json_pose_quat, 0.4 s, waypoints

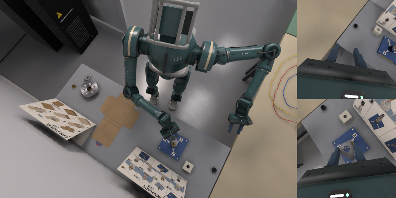R 512 161 173, 36 42 -83, 76 -65 0, 41. L 367 516 184, 70 9 -70, 13 -99 0, 45. Base. Camera 598 80 1304, -26 -13 -96, -27 96 -5
{"right": {"position": [0.512, 0.161, 0.173], "rotation": [0.120, -0.868, -0.402, -0.265], "gripper": 0.041}, "left": {"position": [0.367, 0.516, 0.184], "rotation": [0.025, -0.921, -0.061, -0.384], "gripper": 0.045}, "base": [0.000, 0.000, 0.000]}

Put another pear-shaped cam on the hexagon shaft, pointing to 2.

{"right": {"position": [0.536, 0.176, 0.163], "rotation": [0.123, -0.867, -0.401, -0.268], "gripper": 0.032}, "left": {"position": [0.367, 0.516, 0.185], "rotation": [0.025, -0.921, -0.060, -0.384]}}
